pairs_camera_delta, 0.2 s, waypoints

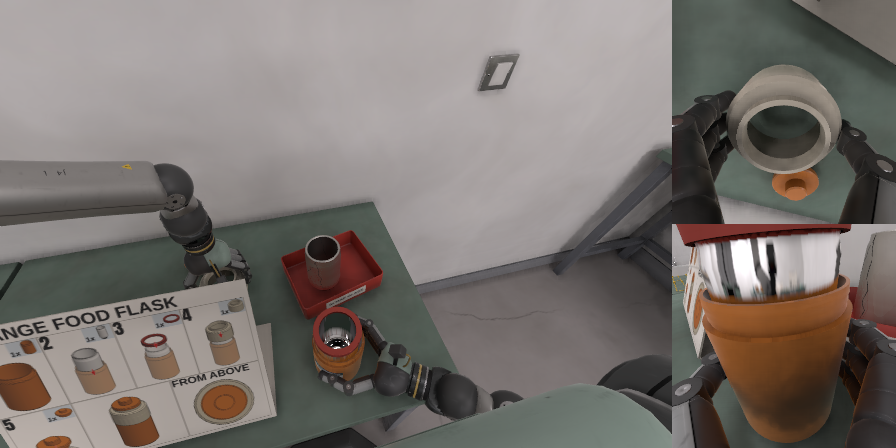R 5 257 573, -91 -23 33, 40 -67 63, 94, tips 0 -58 146, 23 53 146, 0 54 146, -23 54 146. L -279 144 680, 0 68 73, -83 41 -38, 97, tips 0 58 146, 23 -52 147, 0 -57 147, -23 -52 147. Base. Camera 657, 0 -68 -73

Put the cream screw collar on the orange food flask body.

R: position x=+0 y=+0 z=-1 grip=-15 thumb thumb_x=+0 thumb_y=+34 thumb_z=-2 index index_x=+0 index_y=-19 index_z=+0 middle middle_x=+0 middle_y=-18 middle_z=+0 ring ring_x=+0 ring_y=-21 ring_z=+0 | L: position x=-1 y=-19 z=-22 rotation rx=-0.1 ry=+0.0 rz=+0.1 grip=-15 thumb thumb_x=+0 thumb_y=-30 thumb_z=-1 index index_x=+0 index_y=+13 index_z=+0 middle middle_x=+0 middle_y=+22 middle_z=+0 ring ring_x=+0 ring_y=+14 ring_z=+0 | base forward=+0 left=+0 turn_left=+0.0
